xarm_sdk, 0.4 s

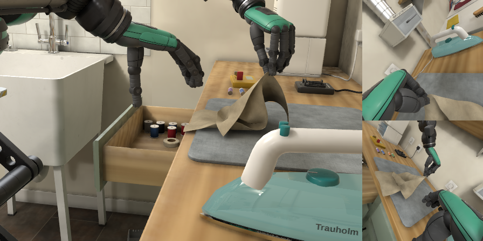R 482 -42 307, 23 15 -96, 78 55 28, 91, tips 15 -8 124, 21 100 125, 4 97 125, -12 101 122, -28 94 107. L 674 123 324, 15 -14 -98, -67 71 -20, 0, tips 17 -41 125, 16 -53 126, 5 -43 124, -13 -47 122, -28 -49 109. Camera 607 -720 471, -13 94 -31, 99 15 3
right.set_servo_cartesian([482.4, -41.6, 307.0, 163.8, 0.6, 125.0])
right.set_gripper_position(804)
right.move_thumb(15.2, -7.6, 124.1)
right.move_index(21.1, 99.5, 125.4)
right.move_middle(4.0, 96.9, 125.1)
right.move_ring(-12.2, 100.8, 121.7)
right.move_little(-28.0, 94.5, 107.2)
left.set_servo_cartesian([674.0, 122.7, 324.4, -168.5, 0.6, -136.4])
left.set_gripper_position(0)
left.move_thumb(17.2, -40.6, 125.2)
left.move_index(16.3, -53.0, 126.0)
left.move_middle(4.6, -43.1, 123.6)
left.move_ring(-12.7, -46.7, 121.9)
left.move_little(-27.8, -49.1, 109.4)

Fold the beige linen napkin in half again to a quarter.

right.set_servo_cartesian([505.9, -14.6, 281.7, 151.0, 0.1, 127.1])
right.set_gripper_position(480)
right.move_thumb(15.2, 12.9, 124.5)
right.move_index(20.9, 79.6, 125.4)
right.move_middle(4.0, 81.3, 125.1)
right.move_ring(-12.2, 81.5, 121.8)
right.move_little(-27.8, 83.9, 109.2)
left.set_servo_cartesian([681.7, 121.3, 332.2, -168.6, 0.6, -135.1])
left.set_gripper_position(4)
left.move_thumb(17.6, -65.5, 114.4)
left.move_index(19.9, -35.3, 119.5)
left.move_middle(5.1, -41.3, 121.8)
left.move_ring(-12.7, -47.7, 122.0)
